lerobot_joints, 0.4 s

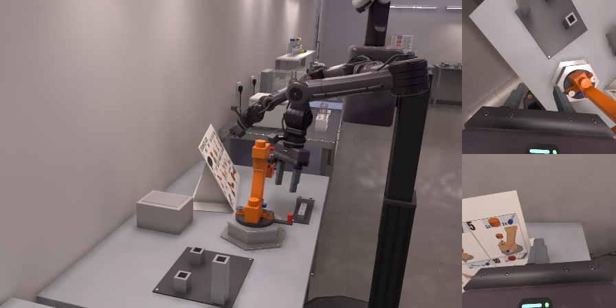R joints 72 40 -101 74 -17 -22 -80, 714 -193 983, 73 14 -67, 19 -98 0, 0. L joints 76 122 -89 133 -73 -9 -26, 232 475 1065, 8 11 -99, 80 -60 0, 60. Torso joints 878. Base. Camera -40 1680 1525, 34 -90 -29, -93 -36 4
{"right_j1.pos": 71.9, "right_j2.pos": 39.7, "right_j3.pos": -101.0, "right_j4.pos": 74.0, "right_j5.pos": -16.7, "right_j6.pos": -21.8, "right_j7.pos": -79.9, "right_grip.pos": 0, "left_j1.pos": 75.7, "left_j2.pos": 122.3, "left_j3.pos": -89.1, "left_j4.pos": 133.2, "left_j5.pos": -73.0, "left_j6.pos": -9.0, "left_j7.pos": -26.4, "left_grip.pos": 54, "t1.pos": 878.0, "forward.pos": 0.0, "left.pos": 0.0, "turn_left.pos": 0.0}

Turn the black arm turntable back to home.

{"right_j1.pos": 74.1, "right_j2.pos": 51.8, "right_j3.pos": -100.6, "right_j4.pos": 91.2, "right_j5.pos": -19.5, "right_j6.pos": -26.4, "right_j7.pos": -79.3, "right_grip.pos": 29, "left_j1.pos": 75.7, "left_j2.pos": 122.2, "left_j3.pos": -89.1, "left_j4.pos": 133.1, "left_j5.pos": -73.0, "left_j6.pos": -8.8, "left_j7.pos": -26.4, "left_grip.pos": 70, "t1.pos": 878.0, "forward.pos": 0.0, "left.pos": 0.0, "turn_left.pos": 0.0}
